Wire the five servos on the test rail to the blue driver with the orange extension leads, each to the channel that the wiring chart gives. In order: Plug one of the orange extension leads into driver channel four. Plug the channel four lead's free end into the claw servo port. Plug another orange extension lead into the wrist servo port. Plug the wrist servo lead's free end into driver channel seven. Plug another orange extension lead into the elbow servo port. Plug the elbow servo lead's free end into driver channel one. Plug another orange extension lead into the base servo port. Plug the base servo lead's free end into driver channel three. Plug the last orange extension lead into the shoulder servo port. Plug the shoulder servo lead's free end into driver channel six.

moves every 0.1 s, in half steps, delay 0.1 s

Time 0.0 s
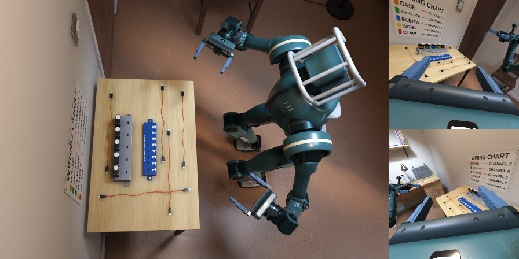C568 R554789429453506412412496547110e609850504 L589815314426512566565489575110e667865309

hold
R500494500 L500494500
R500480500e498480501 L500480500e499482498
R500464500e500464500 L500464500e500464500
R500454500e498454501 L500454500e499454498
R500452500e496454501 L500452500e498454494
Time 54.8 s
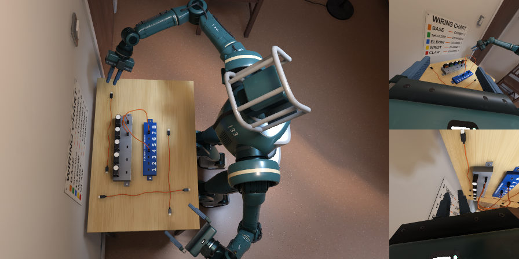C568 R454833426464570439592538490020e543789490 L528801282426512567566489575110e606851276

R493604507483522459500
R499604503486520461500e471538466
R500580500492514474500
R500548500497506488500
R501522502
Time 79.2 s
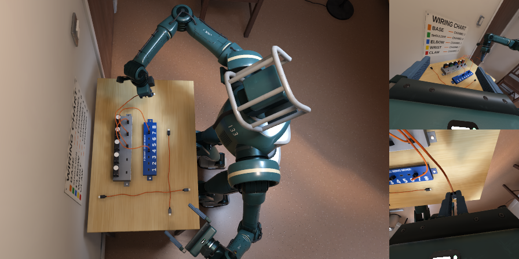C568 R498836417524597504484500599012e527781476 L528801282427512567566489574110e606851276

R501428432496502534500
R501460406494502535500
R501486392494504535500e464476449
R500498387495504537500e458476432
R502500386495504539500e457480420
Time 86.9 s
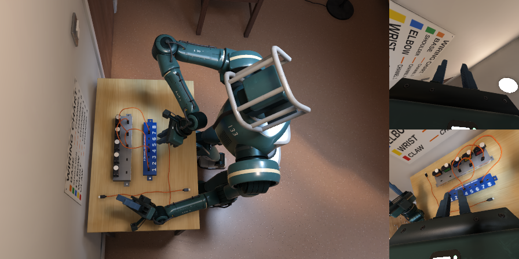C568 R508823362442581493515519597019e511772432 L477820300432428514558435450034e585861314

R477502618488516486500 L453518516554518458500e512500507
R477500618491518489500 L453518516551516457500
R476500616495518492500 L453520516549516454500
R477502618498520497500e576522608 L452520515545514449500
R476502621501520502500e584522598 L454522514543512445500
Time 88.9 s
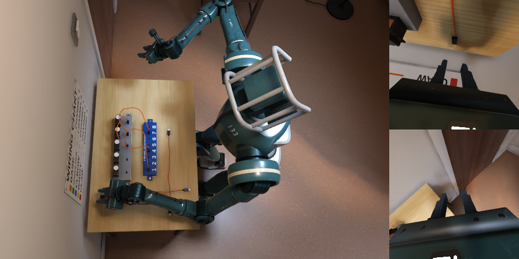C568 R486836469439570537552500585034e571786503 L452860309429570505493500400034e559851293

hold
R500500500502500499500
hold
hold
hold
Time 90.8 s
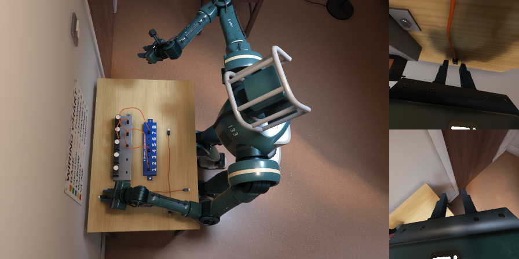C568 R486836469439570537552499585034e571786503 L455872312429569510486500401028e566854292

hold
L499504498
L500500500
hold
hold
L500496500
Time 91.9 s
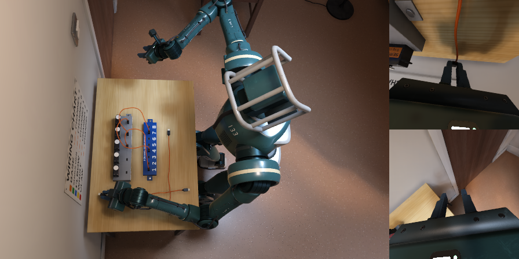C568 R486836469439570537552499585034e571786503 L456865312433572519470497404012e563851288

L528466503477564487500
L528472503470562486500
L527474501465560487500
L525478502462556489500
L523478506460554490500
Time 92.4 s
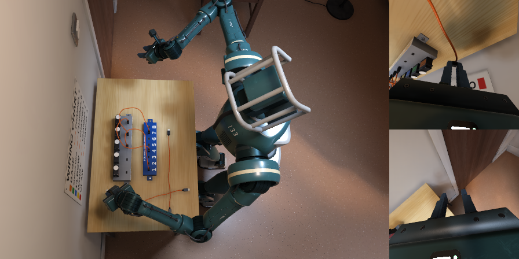C568 R486836469439570538552499585034e571786503 L464856313457585530422482440012e554840275

L523480509457552492500
L522482512456550495500
L522486515453550497500
L519488518451550499500
L519490521452548500500
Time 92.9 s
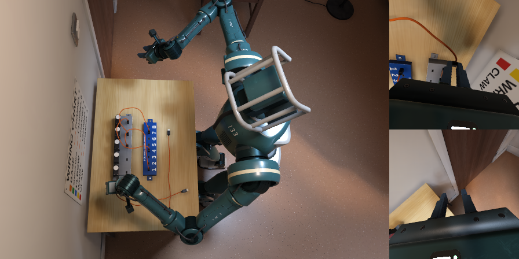C568 R486836469439570538552499585034e571786503 L470852316471596507404472494012e544830273

L518492524454548504500
L516494525456550505500
L513496527454550506500
L514498529455552508500
L513498530459552510500
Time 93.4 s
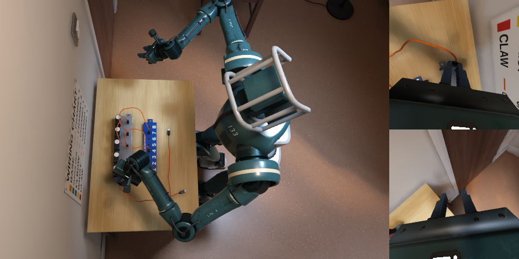C568 R486836469439570538552499585034e571786503 L474850323464591480416478549012e537824276

L513500530464554511500
L514502532467558512500
L513504534470560513500
L512510537473560513500
L509520535480564513500
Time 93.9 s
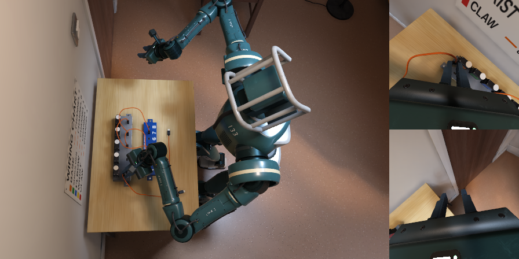C568 R486836469439570537552499585034e571786503 L478851331441578478457493590012e536820274

L505530530487562513500
L503532519494544509500
L500526512498522504500
L497516507500508500500
L498510501500502500500
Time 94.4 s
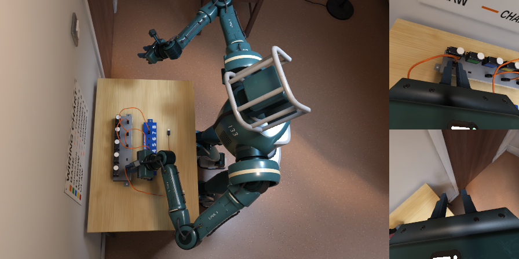C568 R486836469439570537552499585034e571786503 L479857337430571496495500600012e541819268

hold
hold
hold
hold
hold
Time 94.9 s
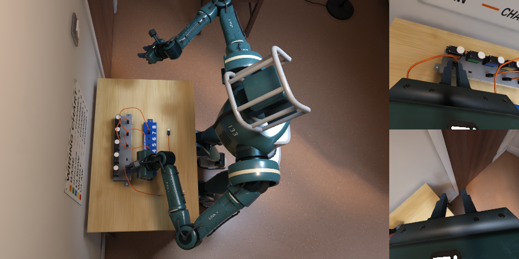C568 R486836469439570537552499585034e571786503 L479858337430571497495500600012e541820267

hold
hold
hold
hold
L500506500500502500500
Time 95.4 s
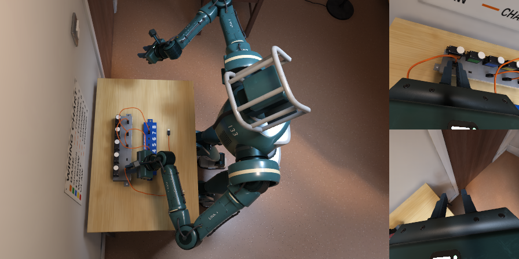C568 R486836469439570537552499585034e571786503 L479858337430571497495500600012e541820267

L502510499
L503512498499502503500
L503510498499502503500
L502510499
L502510499500502500500
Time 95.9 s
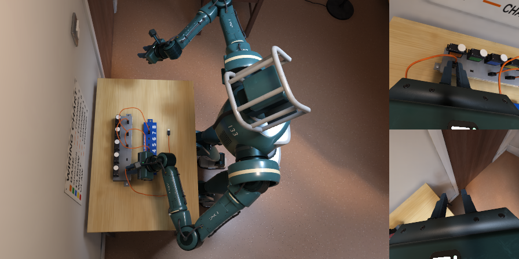C568 R486836469439570537552499585034e571786503 L479861337429570498497500600012e542821267

L502512499
L500512500
L498510501
L498510501
L497510499
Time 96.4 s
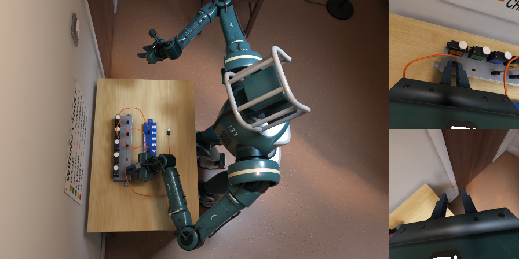C568 R486836469439570537552499585034e571786503 L479864337429570498498500600012e543821267

L500510500
L502512499
L502514499
L501516497
L501518497
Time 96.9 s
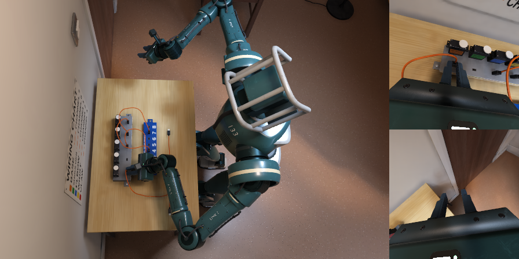C568 R486836469439570537552499585034e571786503 L479865337428569498498500600012e543822267

L501518497
L501520497
hold
L501514497
hold
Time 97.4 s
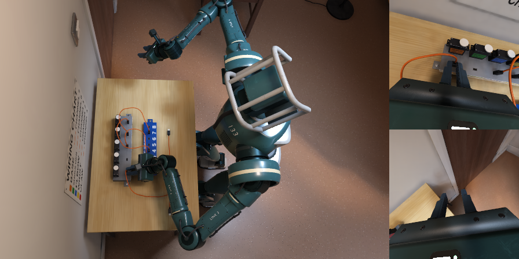C568 R486836469439570537552499585034e571786503 L479866337428569499498500600012e544823267

hold
L499506498
L500500500
L500498500
hold
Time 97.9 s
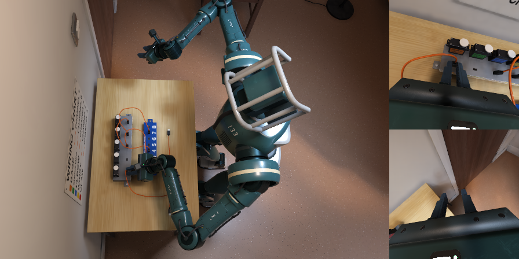C568 R486836469439570537552499585034e571786503 L479866337429570498498500600012e543823267

hold
L498498501500500500510
L498498501500500500507
L500498500
L502496499
L509490499
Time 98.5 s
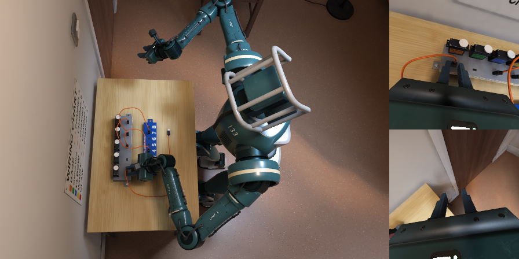C568 R486836469439570537552499585034e571786503 L479865337429570498498500600019e543822267

L519482500
L530470502
L540460503
L559442502
L575426501501500497500
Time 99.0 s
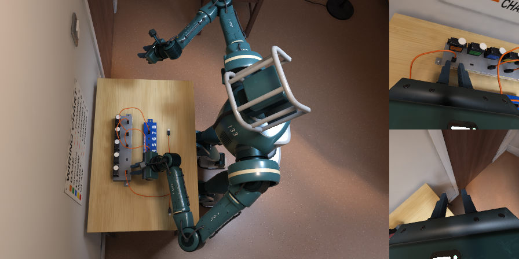C568 R486836469439570537552499585034e571786503 L486859337429570499498500600019e544821265

L576418503505502489500
L566416502513504480500
L547420498527506468500
L533426492539508460500
L543446481543508455500
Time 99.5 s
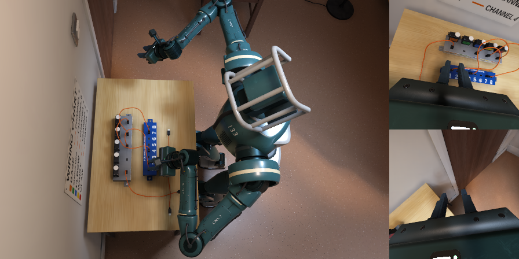C568 R486836469439570537552499585034e571786503 L503837338440579509500489599019e544813260

L563466468539508450500
L579484460531504446500
L586492456525500443500
L590500455517498441500
L589510454508498440500
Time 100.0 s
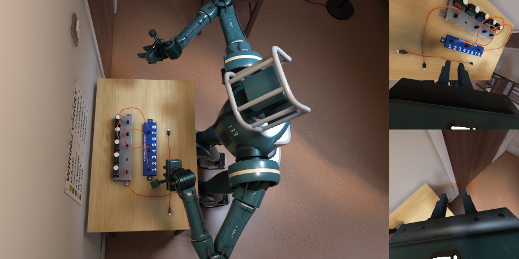C568 R486836469439570537552499585034e571786503 L521829329480591537491460591019e562803244

L575536461503498438500
L555560471498500439515
L532578484491502439500
L512586492483504442500
L503590498475506444500
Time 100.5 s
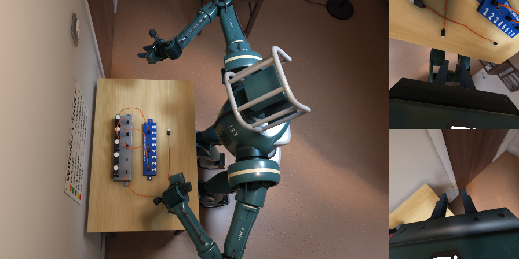C568 R486836469439570537552499585034e571786503 L538840320531587538470470591031e569805242

L502586499471508452500
L500564500477506469500e455532541
L500540500488502486500e474504519
L499520498e489494505
L500510500498500501500
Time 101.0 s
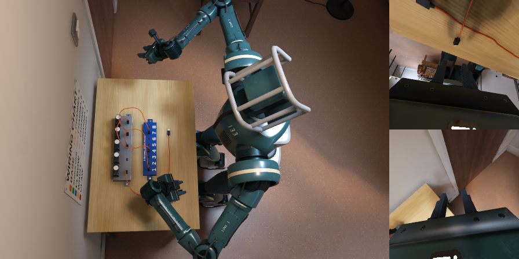C568 R486836469439570537552499585034e571786503 L539859320563575521469500595034e555816253

hold
hold
hold
hold
hold
L495524496500508500494
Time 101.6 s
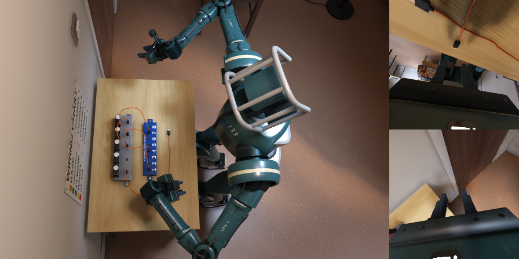C568 R486836469439570537552499585034e571786503 L539861320562576520469500595034e555816253

L493546493500516500500
L491554494501516497500
L492550496499510498500
L496534498500506500500
L497514499
